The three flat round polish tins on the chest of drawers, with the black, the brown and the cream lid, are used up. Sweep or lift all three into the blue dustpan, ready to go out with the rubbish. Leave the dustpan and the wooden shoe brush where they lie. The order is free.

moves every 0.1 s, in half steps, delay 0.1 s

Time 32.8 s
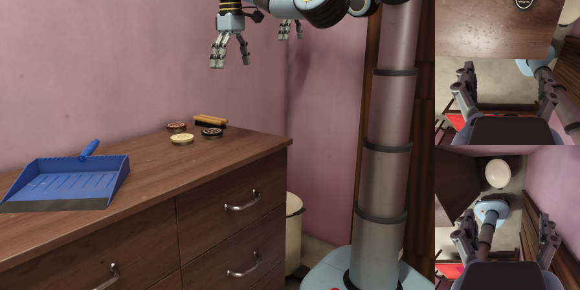C519 R580517651500600500570500571104e634486598 L510529513500600500570500571104e555491450

hold
L489496511
L472494531502502502500
R500500500 L453488554504502504500
L440484571506504506500
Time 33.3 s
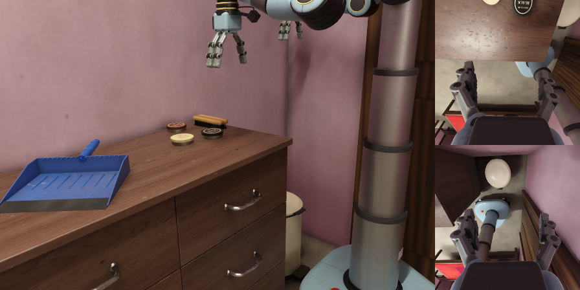C519 R580517651500600500570500571104e634486598 L505529518499600501571500571104e553493457

L430478583506504508500
L428476586506504508500
L427476588508502506500
L427476590508502506500
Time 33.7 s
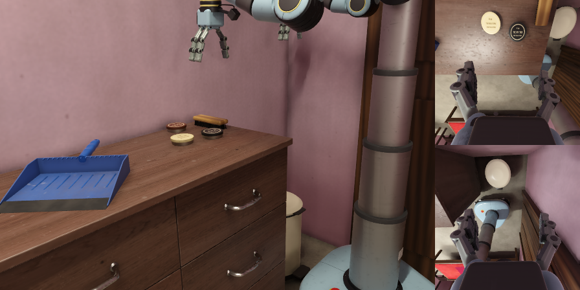C519 R580517651500600500570500571104e634486598 L491524535495600505572500569104e546492478

L425474592508504508500
L423474592506504508500
L423476590506504508500
L423476590508504508500
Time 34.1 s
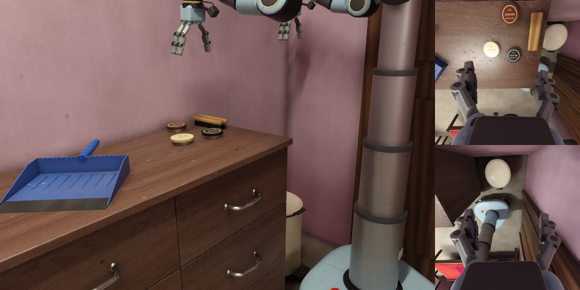C519 R580517651500600500570500571104e634486598 L476520553492599509574500567104e538485497

L426476584508502508500
L430478579508502508500
L441482567508502508500
L453486552506502506500
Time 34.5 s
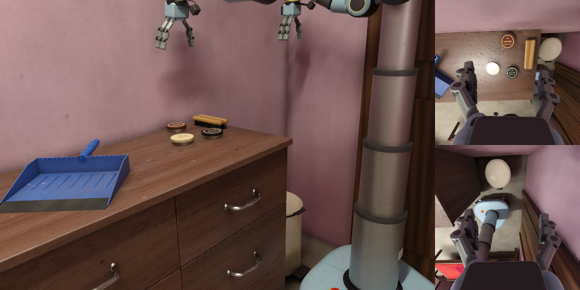C519 R580517651500600500570500571104e634486598 L462516569489598514576500565104e530473512

L470490533
L487494513502500504500
hold
L500500498502500502500
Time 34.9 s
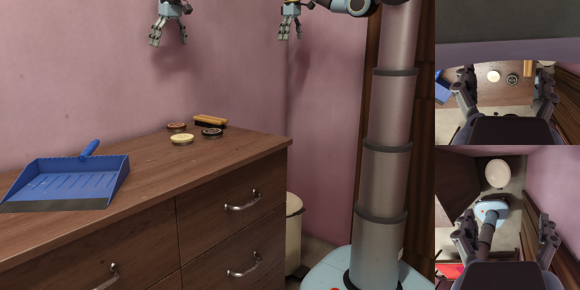C519 R580517651500600500570500571104e634486598 L458515574487598515576500565104e528468515

hold
hold
hold
R502504500 L502504500
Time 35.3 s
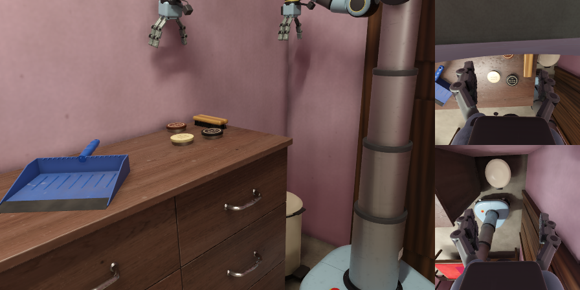C519 R580517651500600500570500571104e634486598 L458515574486598516576500565104e527468515

R502512498e500514500 L502512500e502516500
R502524498e500528500 L502524500e500528500
R500536498e498540500 L502534500e500540500
R498542500e500542500 L500542500e500544500
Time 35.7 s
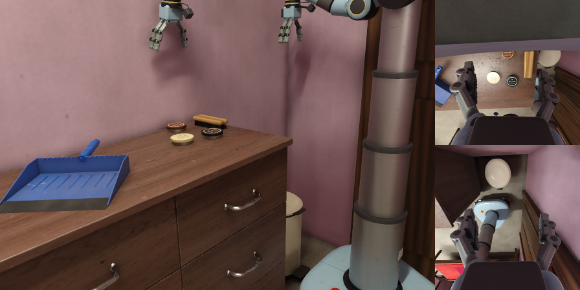C519 R581521651500600500570500571104e634491598 L458520574486598516576500565104e528473515

R500552500e500546500 L500550500e500546500
R502556500e502548498 L500556498e500548500
R502552500e502548498 L500550500e500548500
R500548500e500548500 L502548500e500548500
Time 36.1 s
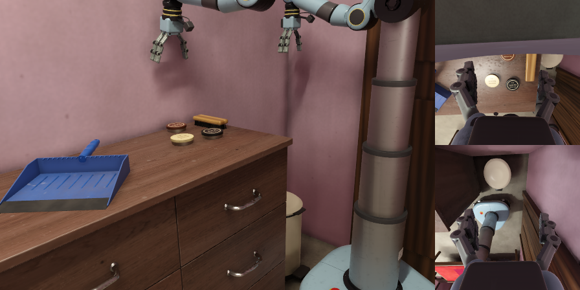C519 R580532651500600500570500571104e634500598 L458530574486598516576500565104e528482515

R500544500e500546500 L502546500e500548500
R500546498e500546500 L502546498e500548500
R500542498e500546500 L500542498e500546500
R500544498e500546500 L500544498e500546500
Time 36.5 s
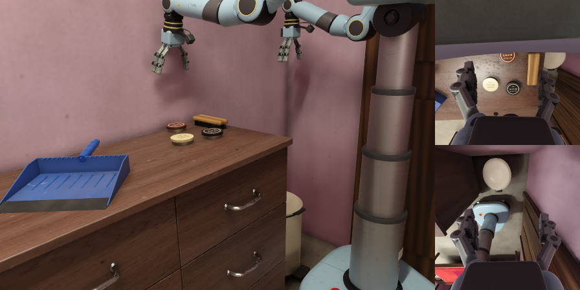C519 R580542651500600500570500571104e634510598 L458539574486598516576500565104e528492515

R500542500e500546500 L500544500e500546500
R502546500e500546500 L500546500e500546500
R502544500e500546500 L502542500e500546500
R500546500e500546500 L502544500e500546500
